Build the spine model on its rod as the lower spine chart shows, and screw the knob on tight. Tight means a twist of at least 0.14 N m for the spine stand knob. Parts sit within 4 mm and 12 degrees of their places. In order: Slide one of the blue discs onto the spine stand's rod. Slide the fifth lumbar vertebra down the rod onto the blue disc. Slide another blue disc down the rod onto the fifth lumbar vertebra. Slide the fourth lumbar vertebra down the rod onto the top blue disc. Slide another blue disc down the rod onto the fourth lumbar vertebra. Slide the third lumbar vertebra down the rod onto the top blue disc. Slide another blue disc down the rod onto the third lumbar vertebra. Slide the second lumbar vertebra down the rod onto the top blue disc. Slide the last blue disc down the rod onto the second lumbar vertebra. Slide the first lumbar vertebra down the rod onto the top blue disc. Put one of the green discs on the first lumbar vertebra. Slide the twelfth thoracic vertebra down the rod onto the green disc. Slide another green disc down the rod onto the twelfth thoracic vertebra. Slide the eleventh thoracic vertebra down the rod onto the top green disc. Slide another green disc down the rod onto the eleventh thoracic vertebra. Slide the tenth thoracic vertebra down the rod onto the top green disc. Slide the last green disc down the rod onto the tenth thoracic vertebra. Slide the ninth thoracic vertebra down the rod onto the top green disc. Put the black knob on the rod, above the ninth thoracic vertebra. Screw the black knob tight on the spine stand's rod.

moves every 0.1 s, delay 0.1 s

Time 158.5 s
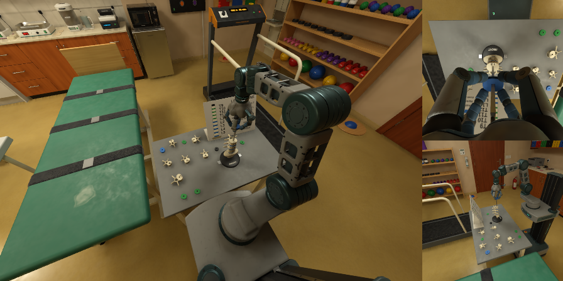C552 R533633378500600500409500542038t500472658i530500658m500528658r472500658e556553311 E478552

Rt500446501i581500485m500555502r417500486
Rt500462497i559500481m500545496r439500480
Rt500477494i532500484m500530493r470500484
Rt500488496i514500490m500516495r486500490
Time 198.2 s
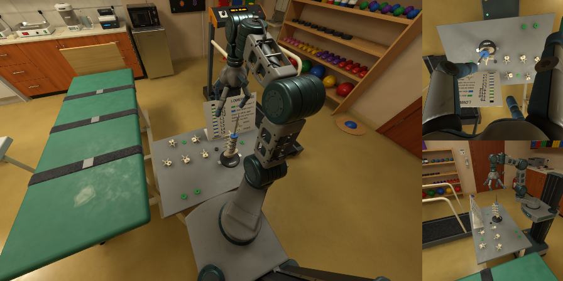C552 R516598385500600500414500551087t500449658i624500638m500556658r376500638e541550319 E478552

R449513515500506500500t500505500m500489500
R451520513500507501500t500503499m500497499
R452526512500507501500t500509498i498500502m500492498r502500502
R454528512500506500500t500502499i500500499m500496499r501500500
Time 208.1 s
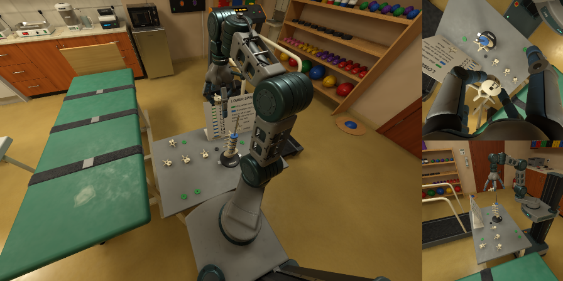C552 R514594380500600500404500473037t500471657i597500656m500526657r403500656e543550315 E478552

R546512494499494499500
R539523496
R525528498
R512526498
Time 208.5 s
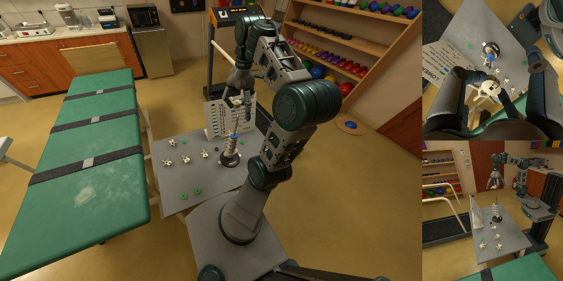C552 R532601377500600500406500466037t500471657i597500656m500526657r403500656e550549309 E478552

R504518499
R501510500
hold
R500501500
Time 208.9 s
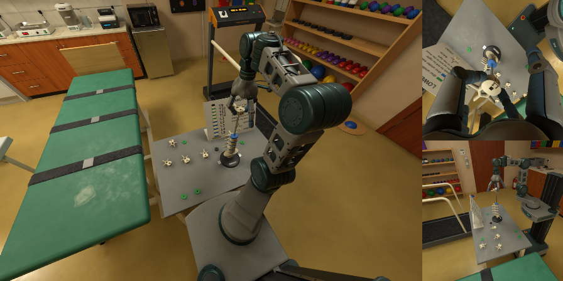C552 R533608377500600499406500466037t500471657i597500656m500526657r403500656e551549308 E478552

hold
hold
hold
R498500501
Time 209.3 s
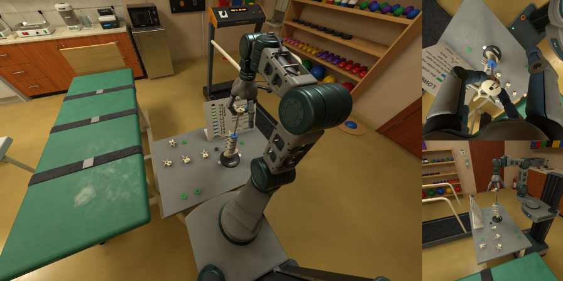C552 R534608377500600500406500466037t500471657i597500656m500526657r403500656e551549308 E478552

R496501501
R497502501
R499503501
R500502500
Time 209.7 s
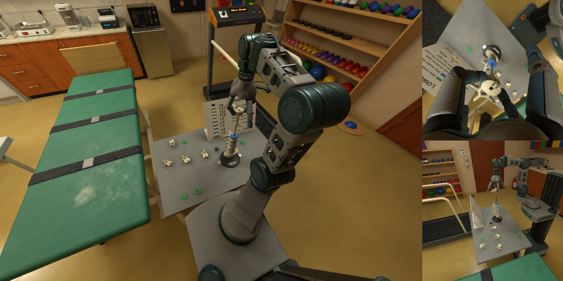C552 R533609378500600500406500466037t500471657i597500656m500526657r403500656e551549308 E478552

R500502500
R499502500
R500502500
R500502500
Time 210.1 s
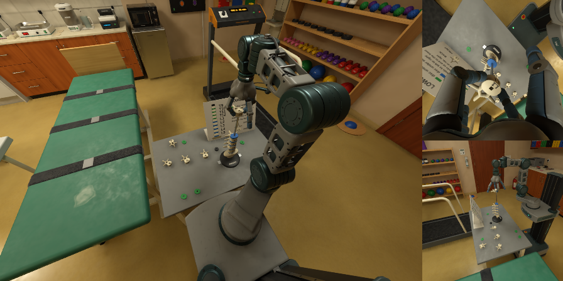C552 R532610377500600499406500466037t500471657i597500656m500526657r403500656e551549308 E478552

R500502500
R500502500
R500502500
hold
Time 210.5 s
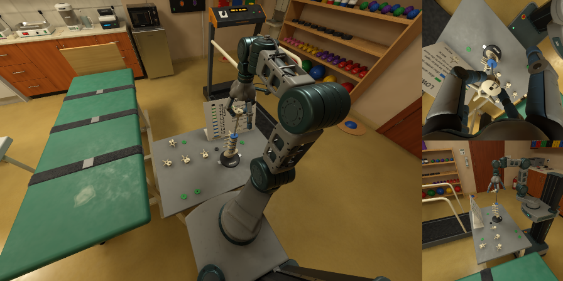C552 R532610378500600500406500466037t500471657i597500656m500526657r403500656e551549308 E478552

hold
hold
R500502500
R500503500
R500504500
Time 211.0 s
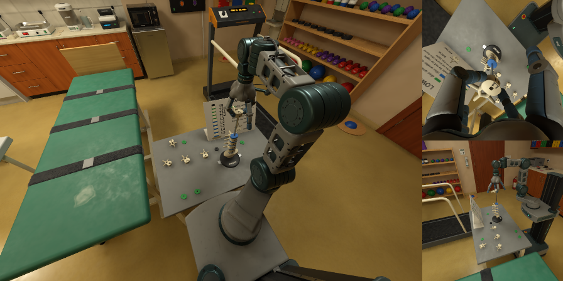C552 R532611378500600500406500466037t500471657i597500656m500526657r403500656e551549308 E478552

R500503500
R500503500
R500503501
R500504501
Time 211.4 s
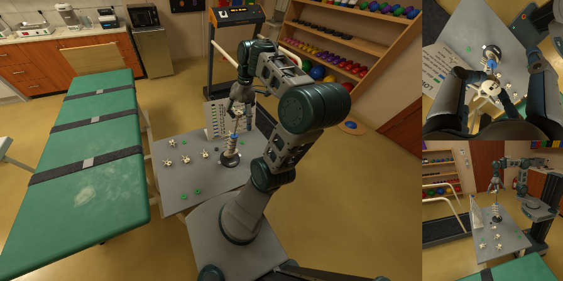C552 R532613378500600500406500466037t500471657i597500656m500526657r403500656e551549308 E478552

R500504500
R499504500
R499504500
R499503500
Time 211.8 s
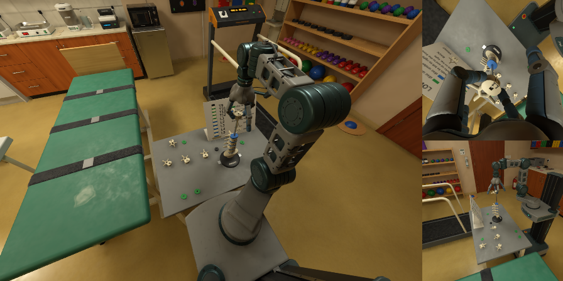C552 R532614378500600499406500466037t500471657i597500656m500526657r403500656e551549308 E478552

R500503500
R500504500
R500504500
R500504500
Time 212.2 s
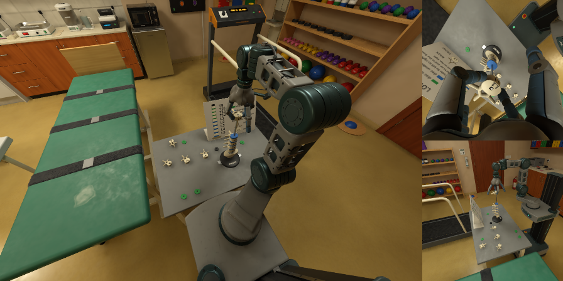C552 R532616377500600500406500466037t500471657i597500656m500526657r403500656e551549308 E478552

R500503500
R500502500
hold
hold
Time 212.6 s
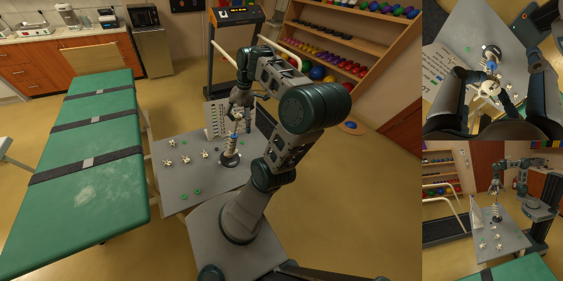C552 R532617377500600500406500466037t500471657i597500656m500526657r403500656e551549308 E478552

hold
R500502501
R500504501
R500509500
R499513500
R499515501
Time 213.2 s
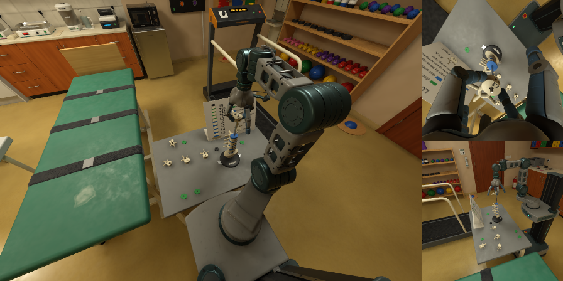C552 R532620377500600500406500466037t500471657i597500656m500526657r403500656e551549309 E478552

R500516501
R500517501
R499518501
R499516501
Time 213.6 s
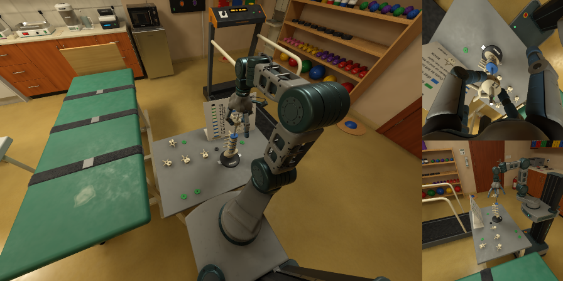C552 R532627378500600499406500466037t500471657i597500656m500526657r403500656e551550310 E478552

R500513501
R500508500
R500504500
R500502500
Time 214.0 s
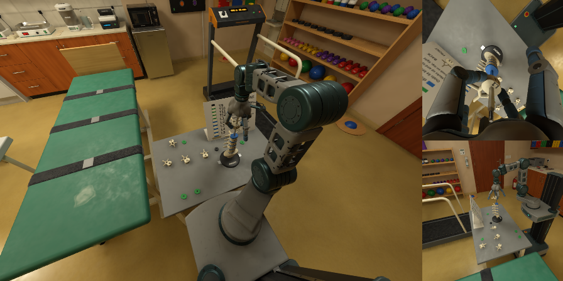C552 R532631377500600500406500466037t500471657i597500656m500526657r403500656e551550310 E478552

hold
hold
hold
Rt500508498m500487495
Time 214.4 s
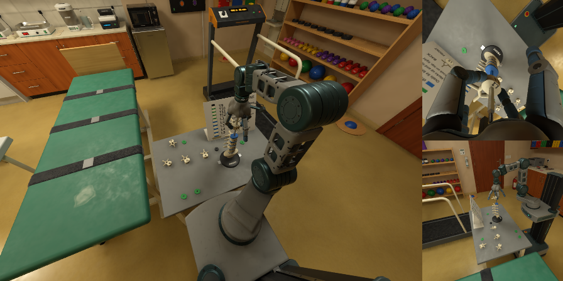C552 R532632377500600500406500466037t500471657i597500656m500526657r403500656e551550310 E478552

Rt500493502i499500500m500506503r501500500
Rt500468507i497500501m500535508r502500501
Rt500450504i497500501m500556504r503500501
Rt500452500i497500501m500557498r503500501
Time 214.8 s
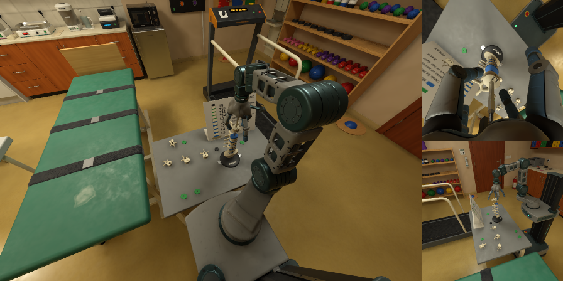C552 R532632377500600500406500466114t500432663i595500657m500565664r405500657e551550310 E478552

Rt500466494m500539493
Rt500482495m500520494
hold
hold
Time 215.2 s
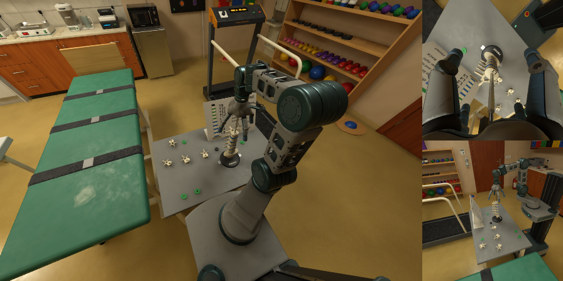C552 R532632377500600500406500466161t500407658i594500657m500592658r407500657e551550310 E478552

R501494500t500511499i487500500m500489499r512500500
R501486500t500512500
R500476500t500511500i488500500m500489500r511500500
R500468501t500511500i489500500m500489500r511500500
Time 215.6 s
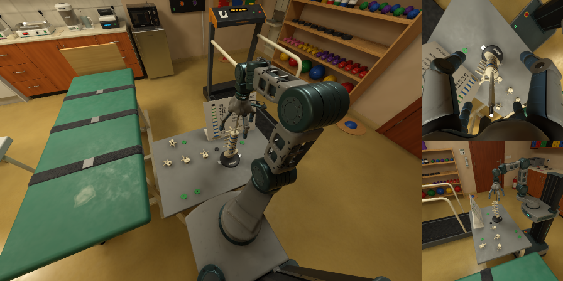C552 R533626377500600500406500466144t500419658i581500658m500582658r418500658e551549309 E478552

R501458502t500511500i488500500m500488500r511500500
R502451504500500500500t500511500i489500500m500489500r511500500
R506449509500501500500t500511500i489500500m500489500r511500500
R511453515t500511500i489500500m500489500r511500500
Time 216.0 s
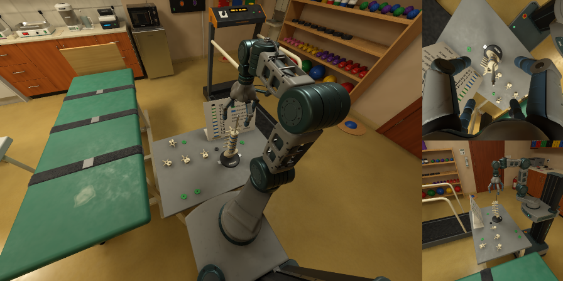C552 R534607379500600501406500467118t500432658i569500658m500569658r431500658e550549309 E478552

R519466525t500511500i489500500m500489500r511500500
R527482534t500511500i489500500m500489500r511500500
R530500539t500512500i488500500m500488500r511500500
R529515540500501500500t500512500i488500500m500488500r511500500
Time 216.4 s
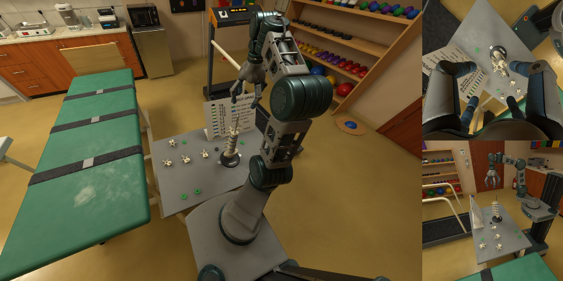C552 R545598394500600500406499467087t500449658i554500658m500554658r445500658e549551322 E478552

R526528537t500512500i488500500m500488500r512500500e509512531
R524538532501501499500t500513500i488500500m500488500r512500500
R521546526501501499500t500506500i488500500m500487500r513500500
R516550520t500505500i494500500m500494500r506500500
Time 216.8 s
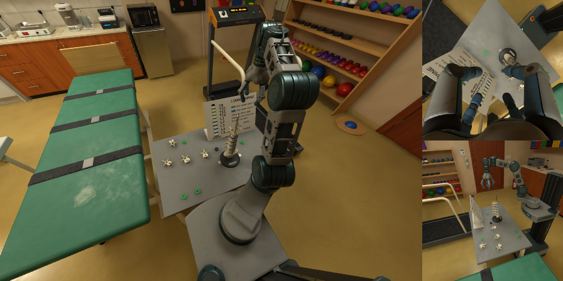C552 R554612405500600499405500469062t500461658i541500658m500542658r457500658e552556334 E478552

R512553515501501500500i495500500m500495500r506500500
R511554511t500505498i495500498m500495498r505500498
R508553508t500501500i498500500m500498500r503500500
R505553507m500499500r501500500
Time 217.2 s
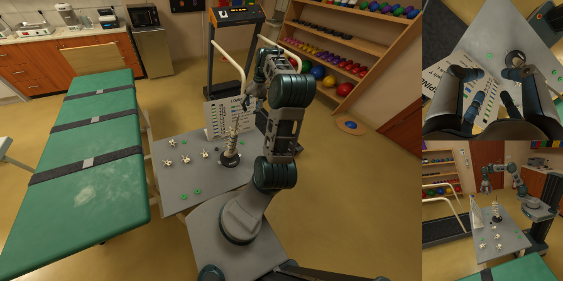C552 R558634410500600499405500470053t500465657i536500657m500536657r464500657e555559339 E478552

R503553505501501500500
R503552504
R503552503
R502553504500501500500
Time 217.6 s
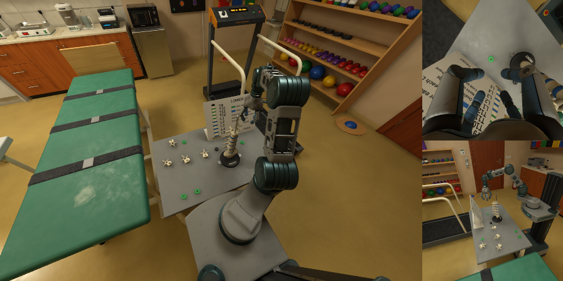C552 R560658412500600500404500471054t500463658i536500658m500536658r463500658e556564345 E478552

R502554503e504520518
R502554503e503522517
R502553502e502523518
R500553502501501500500e501524519
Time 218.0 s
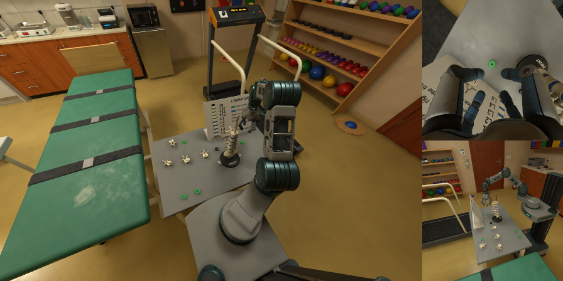C552 R560677413500600499404499471054t500463658i536500658m500536658r463500658e557573353 E478552

R499554502e501526519
R499553500
R500546499
R500536499
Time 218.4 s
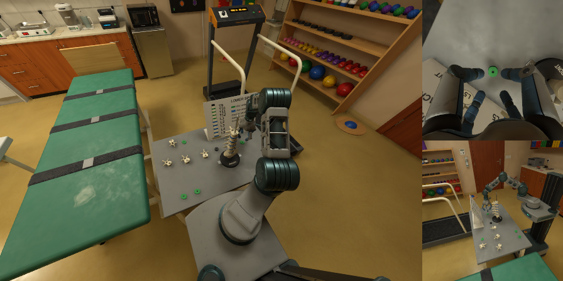C552 R560699413499600499404499472054t500463658i536500658m500536658r463500658e558585361 E478552

R501523500
R500514500
R500506500
R500502499
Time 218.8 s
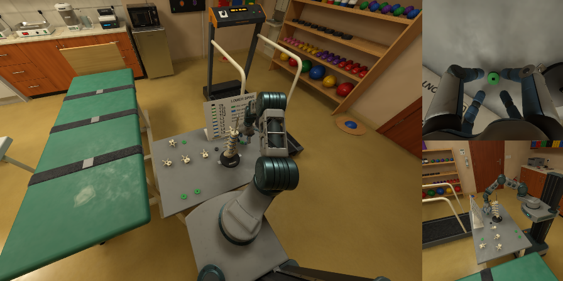C552 R560706414500600500404500472054t500463658i536500658m500536658r463500658e558589363 E478552

hold
hold
hold
R500503500
R499507499
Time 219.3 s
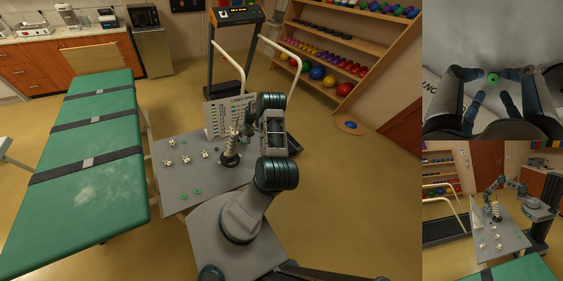C552 R561706414500600500404500472054t500463658i536500658m500536658r463500658e558589364 E478552

R499512499
R498514499500499500500
R499512499
R499507500
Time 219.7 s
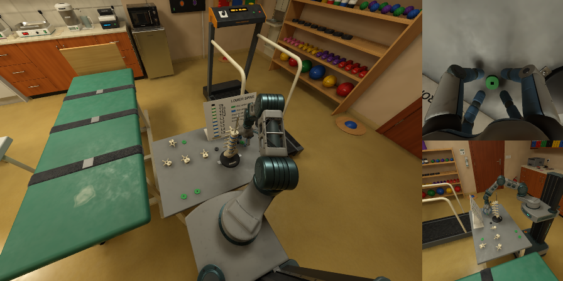C552 R560711413500600500404499471054t500463658i536500658m500536658r463500658e558592365 E478552

R500503500
hold
hold
Rt500506500i494500500m500495500r506500500
R500501500500500500500
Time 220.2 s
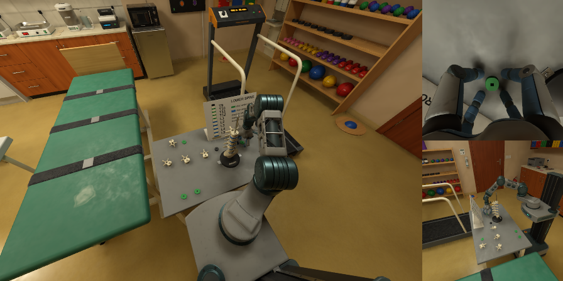C552 R560712413500600500404500472050t500466658i534500658m500534658r466500658e557593365 E478552

Rt500506500i494500500m500495500
Rt500506500i494500500m500495500r506500500
Rt500506500i494500500m500495500r505500500
Rt500506500i494500500m500495500r505500500
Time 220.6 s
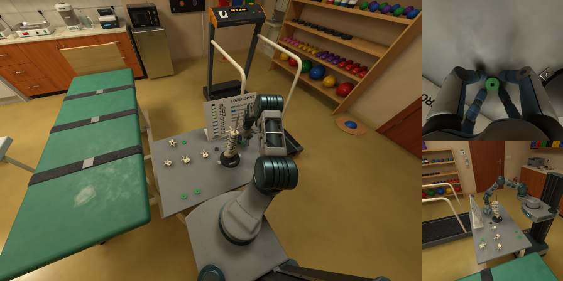C552 R560712413500600500404500472038t500473658i528500658m500529658r471500658e557593365 E478552

Rt500506500i494500500m500495500r506500500
Rt500506500i494500500m500495500r505500500
Rt500501500i494500500m500499500r503500500
Rt500503498i495500498m500495498r505500498
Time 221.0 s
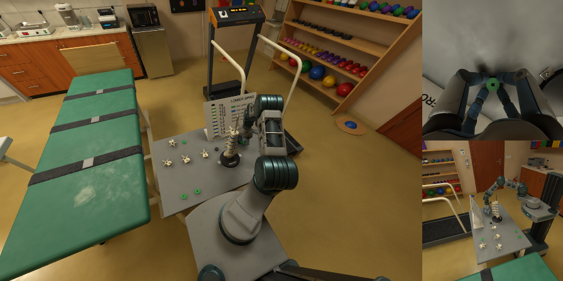C552 R560711413500600500404500471031t500477658i524500659m500526658r475500658e557593365 E478552

Rt500506497i492500496m500491496r509500496
Rt500506497
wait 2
R500499499t500504498
R499497499
R499494500
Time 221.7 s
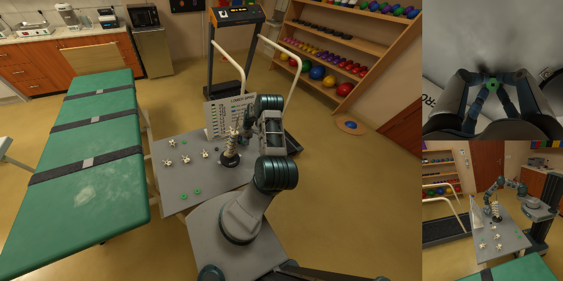C552 R560711413500600500404500471028t500478657i523500657m500525657r476500657e557592365 E478552

R500492500
R500490500t500503499i495500498
R500490500t500503499i496500498m500497498r503500498
R499493500t500500502i501500503m500501503r499500503
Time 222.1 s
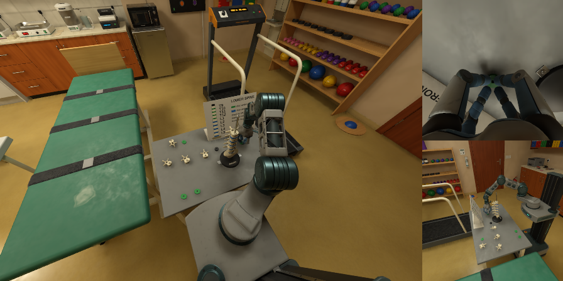C552 R560707413500600500404500472016t500483655i516500654m500518654r483500654e557589364 E478552

Ri501500503
Rt500500502i501500503r499500503
Rt500503501i497500501m500497501r503500501
Rt500504500i495500500m500496500r505500500
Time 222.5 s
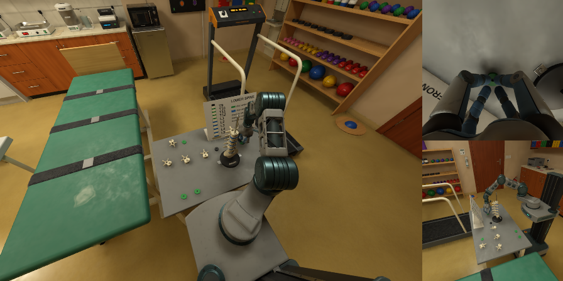C552 R560707413500600500404500471017t500483657i516500658m500519657r483500658e557589364 E478552

Rt500505500i495500500m500495500r505500500
Rt500505500i495500500m500495500r505500500
Rt500505500i495500500m500495500r505500500
Rt500505500i495500500m500495500r505500500
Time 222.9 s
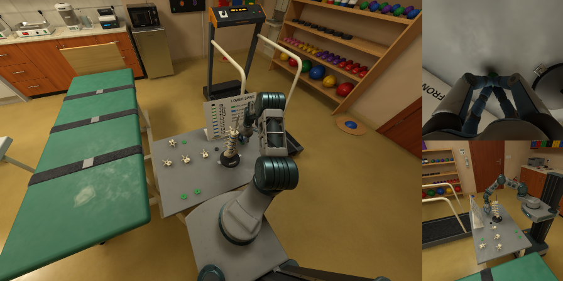C552 R560707413500600500404500471006t500488658i511500658m500513658r488500658e557589364 E478552

Rt500506499i494500499m500494499r506500499
R500500500500501500500t500506499m500493499r506500499
R501499501500504500500t500504498m500496498r505500498
R501498501500508500500t500508496i489500495m500490495r510500495
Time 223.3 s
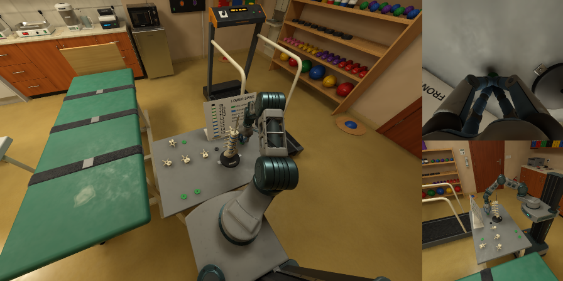C552 R560707413500600500404500474004t500489659i511500660m500512659r489500659e557589364 E478552

R502497501500512500500t500512494i484500492m500486492r515500492
R502497501500515500500m500486492r515500492
R502496501500517500500
R502496501500518500500i485500492
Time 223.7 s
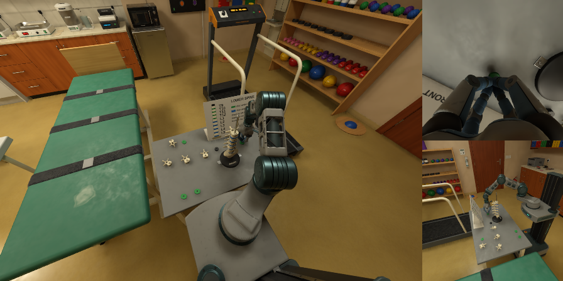C552 R561705414500600500400500497002t500490659i510500659m500511658r490500659e557588364 E478552

R502496502500519500500
R502495502500519500500
R502495502500519500500
R503495501500519500500
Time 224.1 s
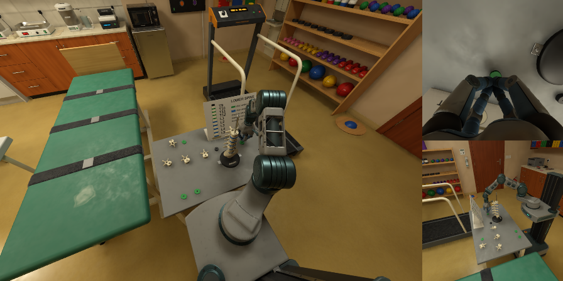C552 R561703414500600500402500521002t500490659i510500659m500511658r490500659e558587364 E478552

R502495500500519500500
R501495500500518500500
R501495500500518500500
R502495501500519500500e502499498
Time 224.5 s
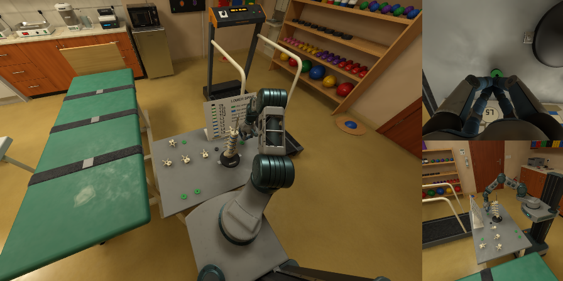C552 R562701415500600500412500547002t500490659i510500659m500511658r490500659e558585364 E478552

R502495501499519500500
R501495500499519500500
R500495499500518500500
R501495499500518500500
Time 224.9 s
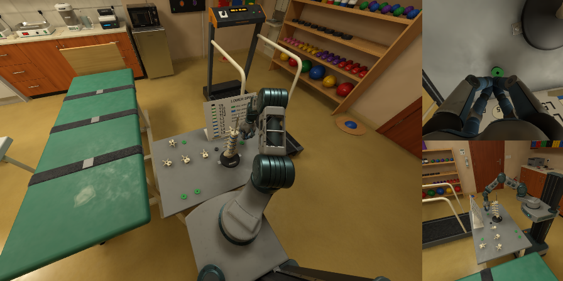C552 R563699414500600500428500569002t500490659i510500659m500511658r490500659e558584363 E478552

R502494500500519500500
R501494500500519500500
R500495499500518500500
R501495499500518500500
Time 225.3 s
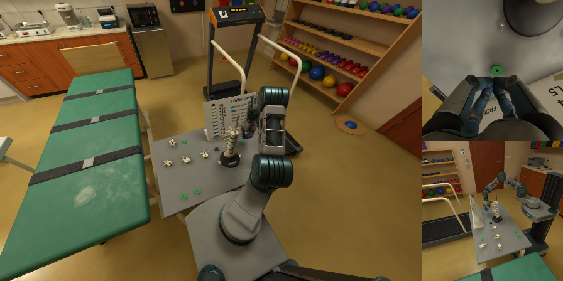C552 R563697414500600500450500586002t500490659i510500659m500511658r490500659e558582363 E478552

R501495500500519500500
R501495499500519500500
R500495498500519500500
R500494498500518500500
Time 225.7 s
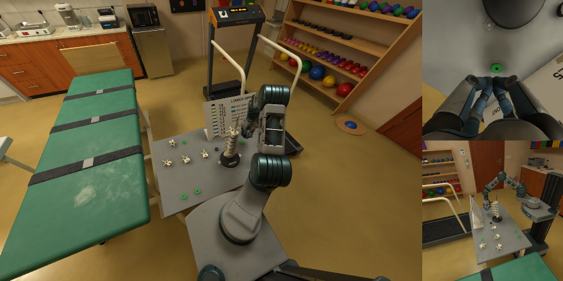C552 R563695414500600500475500597002t500490659i510500659m500511658r490500659e557580362 E478552

R500494498500518500500
R500495498500519500500
R500495499500519500500
R500495499500517500500
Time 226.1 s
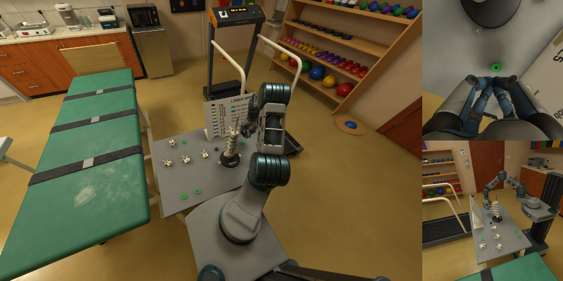C552 R563692413500600501506499600002t500490659i510500659m500511658r490500659e556578361 E478552

R500497498499514500500
R500498498499510500500
R500498499500506500500
R500499499500503500500
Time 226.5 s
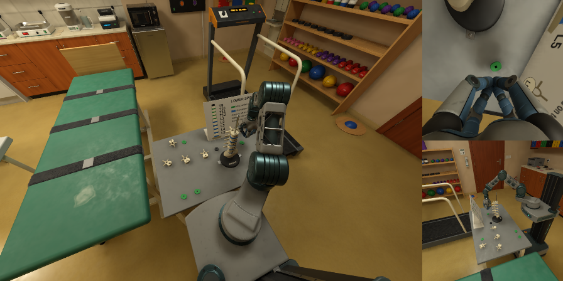C552 R563692413500600500519500598002t500490659i510500659m500511658r490500659e556577361 E478552

R500499500
hold
hold
Ri487500494r512500494
Rt500503498i495500498m500494497r504500498
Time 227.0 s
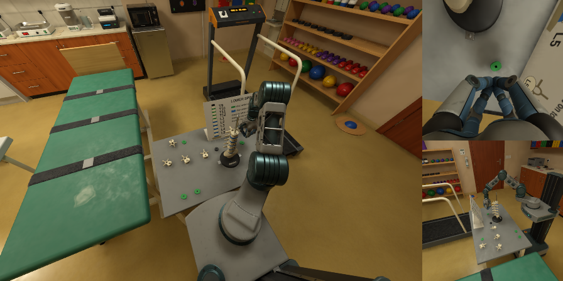C552 R563691413500600500519500598003t500490659i510500660m500511658r490500659e556577361 E478552

Rt500478506i527500507m500520506r473500507
Rt500451507i575500502m500550508r424500502
Rt500430501i600500486m500572502r399500486
Rt500443494i583500478m500565494r417500478
Rt500465492r457500481
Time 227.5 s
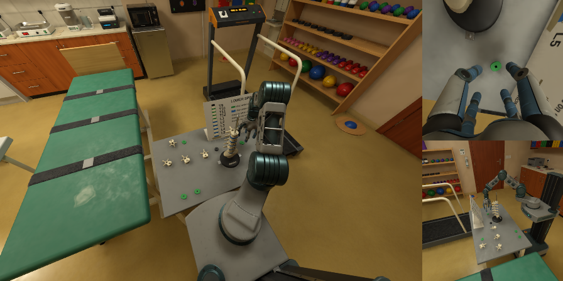C552 R563691413500600500519500598113t500432665i587500661m500564666r412500661e556577361 E478552

Rt500483494i519500488m500520493r482500488
Ri509500493r493500494
Rt500498499i509500492m500500499r490500491
R500502500t500511500m500489500
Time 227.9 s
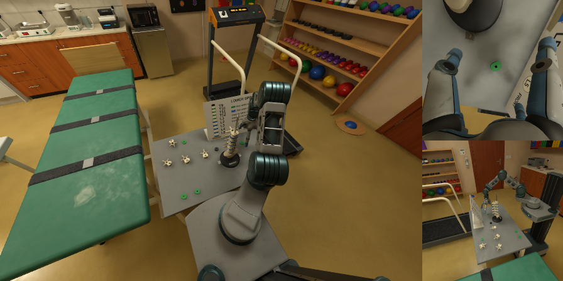C552 R563691413500600500519500598161t500407658i618500643m500593658r383500644e556577361 E478552

R499504500t500512500m500488500
R498507500t500511499m500489499r498500498
R497510500t500510499m500490499
R496513500t500511500m500489500
